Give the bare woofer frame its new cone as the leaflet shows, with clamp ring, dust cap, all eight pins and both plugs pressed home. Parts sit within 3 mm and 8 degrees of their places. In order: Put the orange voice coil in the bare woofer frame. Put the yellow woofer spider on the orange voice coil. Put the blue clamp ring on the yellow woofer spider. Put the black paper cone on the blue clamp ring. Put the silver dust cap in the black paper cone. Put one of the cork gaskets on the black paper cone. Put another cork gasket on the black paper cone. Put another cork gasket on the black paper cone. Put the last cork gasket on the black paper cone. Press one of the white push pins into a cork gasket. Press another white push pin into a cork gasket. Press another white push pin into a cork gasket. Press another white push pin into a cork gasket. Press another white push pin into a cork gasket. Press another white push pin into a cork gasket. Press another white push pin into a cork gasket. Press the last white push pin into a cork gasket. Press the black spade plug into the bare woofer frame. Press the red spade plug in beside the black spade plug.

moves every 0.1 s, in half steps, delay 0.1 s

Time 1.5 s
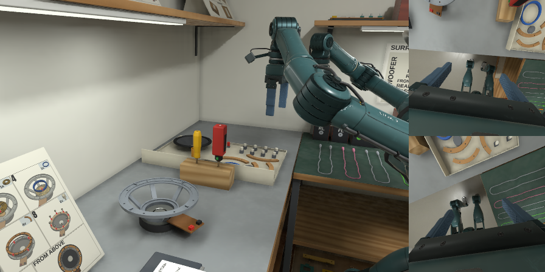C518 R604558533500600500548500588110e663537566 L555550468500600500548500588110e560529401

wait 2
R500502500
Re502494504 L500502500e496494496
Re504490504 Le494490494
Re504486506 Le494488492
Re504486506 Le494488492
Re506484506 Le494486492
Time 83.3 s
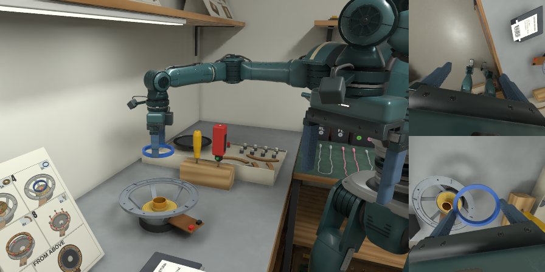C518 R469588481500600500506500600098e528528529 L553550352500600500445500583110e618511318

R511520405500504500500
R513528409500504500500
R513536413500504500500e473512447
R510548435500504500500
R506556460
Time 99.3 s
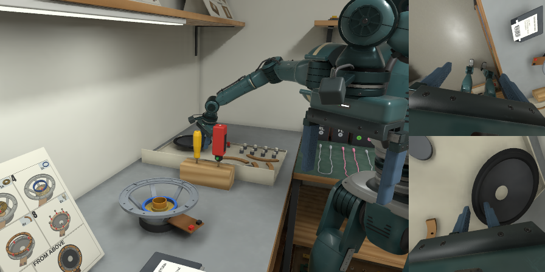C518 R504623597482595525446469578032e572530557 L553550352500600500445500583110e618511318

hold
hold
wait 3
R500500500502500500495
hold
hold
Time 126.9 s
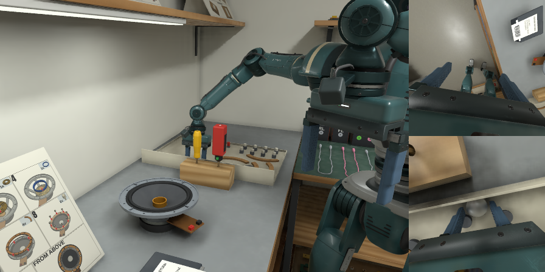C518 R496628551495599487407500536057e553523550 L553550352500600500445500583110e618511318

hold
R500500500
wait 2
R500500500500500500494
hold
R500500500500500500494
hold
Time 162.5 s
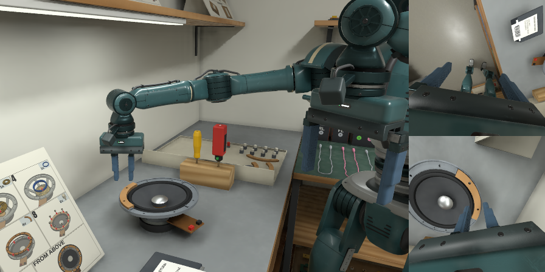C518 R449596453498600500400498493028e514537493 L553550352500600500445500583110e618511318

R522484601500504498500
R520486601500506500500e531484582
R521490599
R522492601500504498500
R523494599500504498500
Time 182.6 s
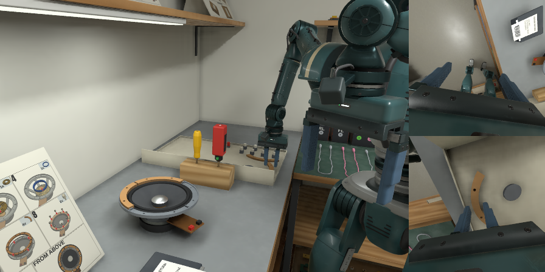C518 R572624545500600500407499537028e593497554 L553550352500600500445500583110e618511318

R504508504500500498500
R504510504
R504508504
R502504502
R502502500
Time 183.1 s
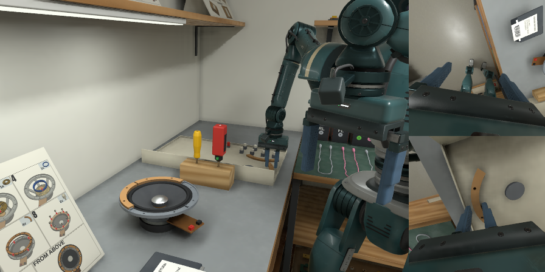C518 R573626545500600500407500538024e593499554 L553550352500600500445500583110e618511318

hold
hold
hold
R500500498
R500504498500498500500
R500508498
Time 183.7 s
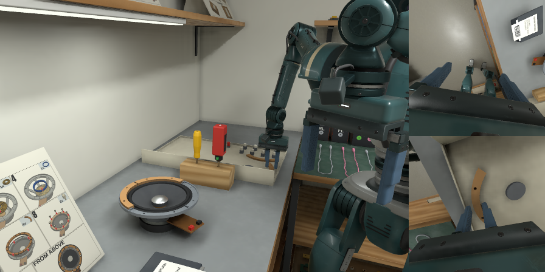C518 R573626545500600500407500538024e593499554 L553550352500600500445500583110e618511318

R500508498
R500508500
R500508500
R500506500
R500504500
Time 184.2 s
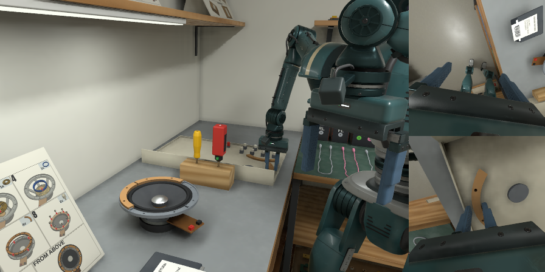C518 R573628545500600500407500537024e593501555 L553550352500600500445500583110e618511318

hold
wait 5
R500500500500500500494
hold
hold
R500500500500500500494
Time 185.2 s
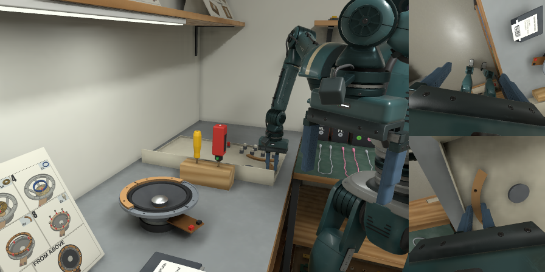C518 R573629545500600500407500537018e593502555 L553550352500600500445500583110e618511318

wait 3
R500500500500500500504
hold
hold
R500488500
R500476500
R500462500502500502500
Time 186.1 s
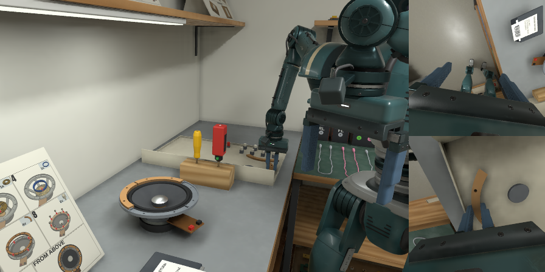C518 R573628545500600500407500537017e593501555 L553550352500600500445500583110e618511318

R494452502506500502500
R472456510516500503500e503466486
R447466519526500505500e498488496
R423470528532500504500
R407472529532498504500
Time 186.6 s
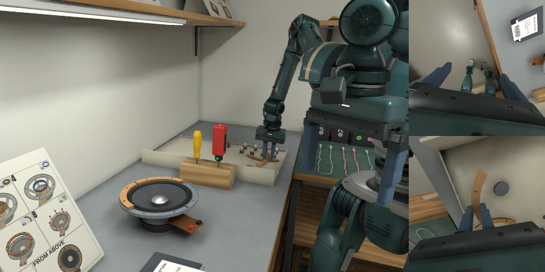C518 R568617547498599512407494537017e594492551 L553550352500600500445500583110e618511318

R405472523522498505500e466512504
R407470517508496502500
R407472513e460498496
R406474511498496498500
R407476513496494498500
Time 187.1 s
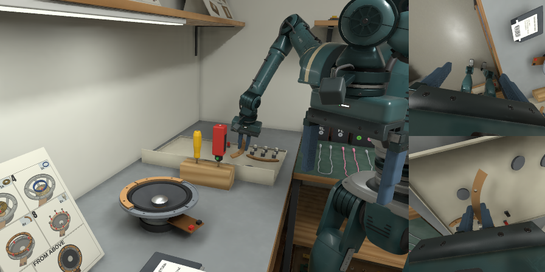C518 R542609553496596528407487533017e584494552 L553550352500600500445500583110e618511318

R405474513496494500500e468520506
R402474511496496500500
R404472511496496500500
R406472511498494498500
R406470507498494498500
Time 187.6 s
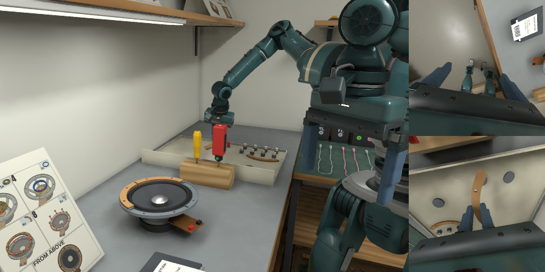C518 R516601556496597523405489529017e574499553 L553550352500600500445500583110e618511318

R406472501496496498500
R407476493496496500500
R409480479496494500500
R414484463496492498500
R432492436496490498500
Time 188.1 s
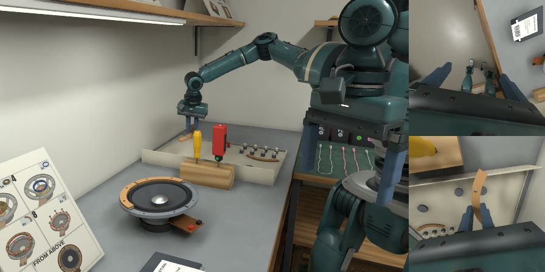C518 R490594555497598519403492525017e560510551 L553550352500600500445500583110e618511318

R455502414494488498500
R477508405494488498500
R492514400494490498500
R502516400494490498500
R506514399494490498500
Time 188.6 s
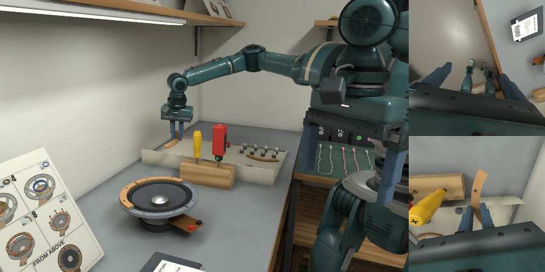C518 R479595532497599514401495515017e549520547 L553550352500600500445500583110e618511318

R511512401494490498500
R514514399494492496500
R516512399496492498500
R518510399496490498500
R521508401494490498500
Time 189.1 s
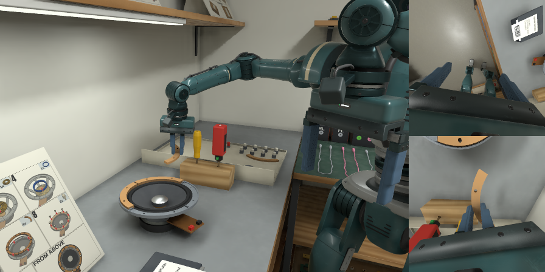C518 R482599504498600509400498506017e542527543 L553550352500600500445500583110e618511318

R523506401494490498500
R525502404496490498500
R529502404496490498500e468526466
R531502404496490498500
R533500406496492498500
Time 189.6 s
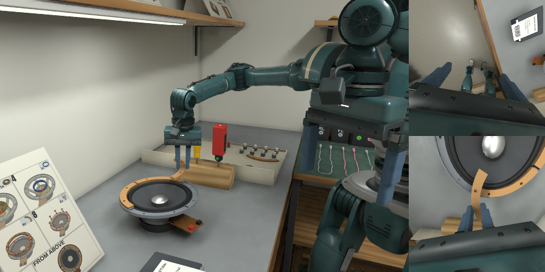C518 R489600477499600504400499497017e534536534 L553550352500600500445500583110e618511318

R533502414496492498500
R530504426496490500500
R521512449496490498500
R513520475496492498500
R506520492
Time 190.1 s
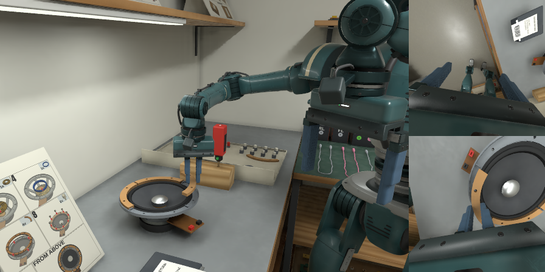C518 R497601456500600501401500488017e527543524 L553550352500600500445500583110e618511318

R502514500
hold
R500502500
hold
hold
hold
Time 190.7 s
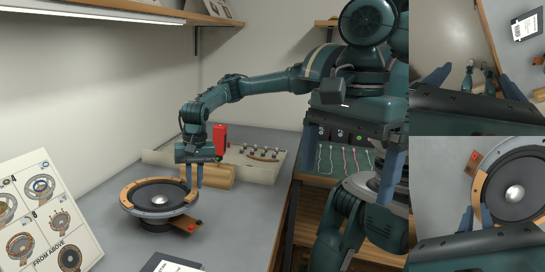C518 R498604455500600500401500486017e527544524 L553550352500600500445500583110e618511318

R500502500
hold
R500504500
R500506500
R500508500
R500508500
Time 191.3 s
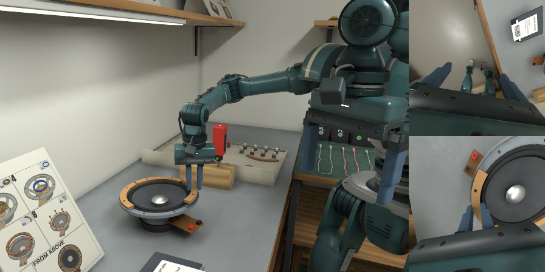C518 R498605455500600500401500486017e527544524 L553550352500600500445500583110e618511318

R500506500
R500504500
R500504500
R500504500
hold
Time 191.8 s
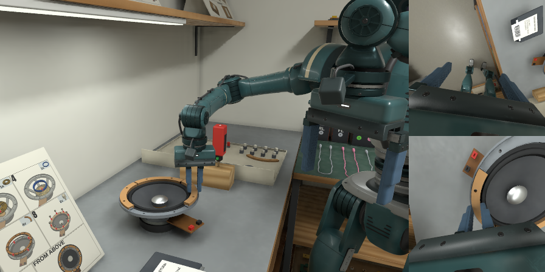C518 R498607455500600500401500486017e527545523 L553550352500600500445500583110e618511318

R498502500
hold
R500502500
hold
hold
hold
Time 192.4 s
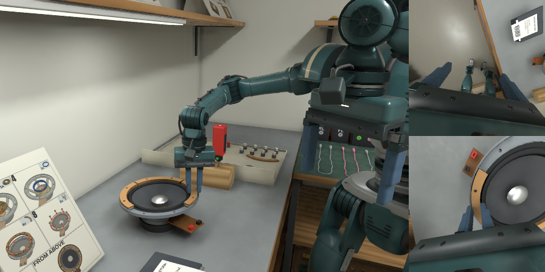C518 R498608455500600500401500486017e527545523 L553550352500600500445500583110e618511318

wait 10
R502502502
hold
hold
hold
hold
hold
hold
R500500498500500500514
R500498498500500500511
hold
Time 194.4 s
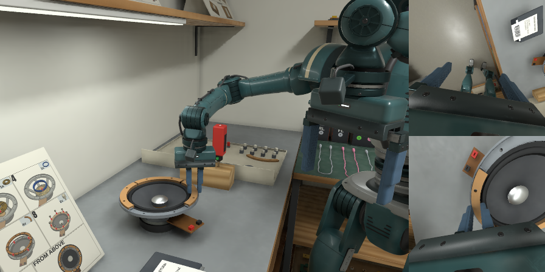C518 R498608455500600500401500486022e527545523 L553550352500600500445500583110e618511318

R500498502
R500498502
hold
hold
R500488500
R500476502
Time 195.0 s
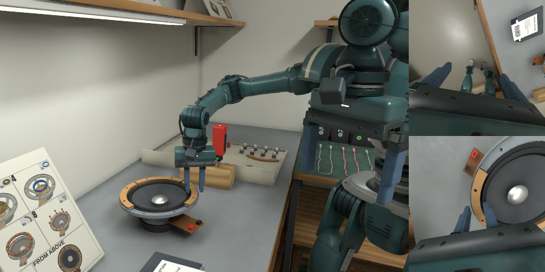C518 R498607455500600500401500486028e527545524 L553550352500600500445500583110e618511318

R500464502500504500500
R500458504500510500500
R495464514502520500500
R488474529502530500500
R479482547500534500500
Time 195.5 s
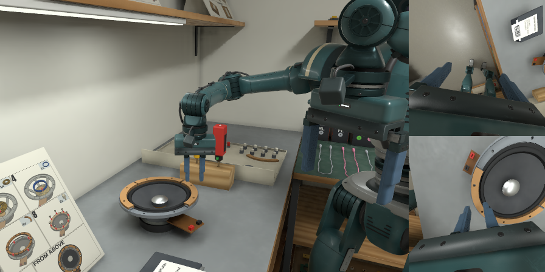C518 R497598456500600500400500494028e528542525 L553550352500600500445500583110e618511318

R473486564500536500500
R470488578500536500500
R469488586500536500500
R469488592500536500500
R467488596500536500500
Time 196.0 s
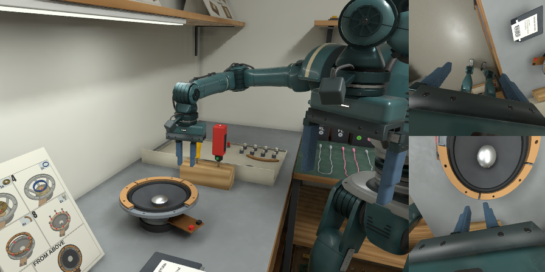C518 R490594475500600500404500528028e535535535 L553550352500600500445500583110e618511318

R469492596500536500500
R475496594502536500500
R481498589502536500500
R487500587502536500500
R487500591502536500500
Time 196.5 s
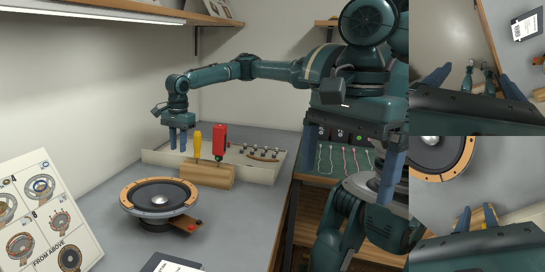C518 R483592500500600501420500559028e543526543 L553550352500600500445500583110e618511318

R485500597500536502500
R487502599500536502500
R493502599502536500500
R505500592502536500500
R521500585502536500500
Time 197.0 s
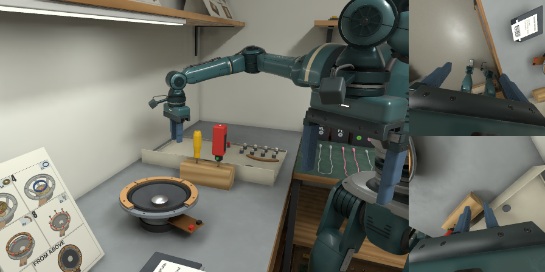C518 R479592527500600501445499583028e549520547 L553550352500600500445500583110e618511318

R540502574502534500500
R560506565502534500500
R575512556502536502500
R587516549500536502500e563454517
R593516543500536500500
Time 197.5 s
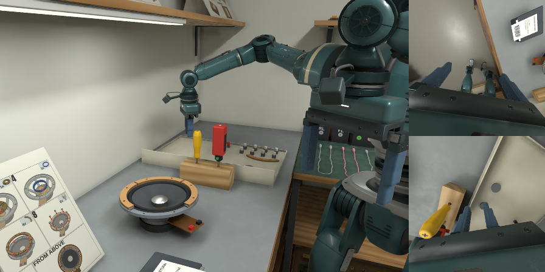C518 R492594547501600503476498597028e561509551 L553550352500600500445500583110e618511318

R594514537500534500500
R594516533502534500500
R594518531502534500500
R594520531500532500500
R594520533500532500500
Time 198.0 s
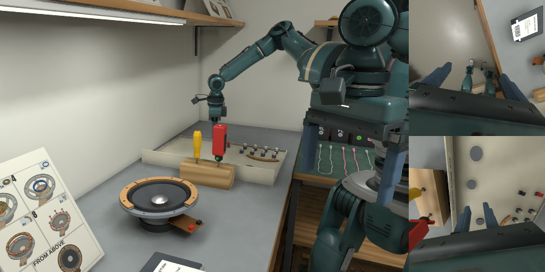C518 R518599557501600503509496600028e577498553 L553550352500600500445500583110e618511318

R592520533500524500500
R594520533498516500500
R596522533498512500500
R596524531498510500500
R594528531498510500500
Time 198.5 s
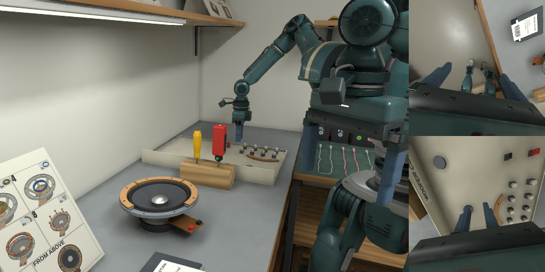C518 R544605566501600502530498595028e592493552 L553550352500600500445500583110e618511318

R588534529498510500500
R576542526500512500500e518512503
R561548519500512500500
R533550510500508500500
R510546505500506500500
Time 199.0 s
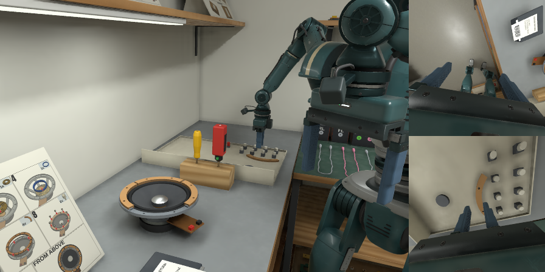C518 R567615573500600501540499592028e601496553 L553550352500600500445500583110e618511318

R500532502
R500516500
R500506500
hold
hold
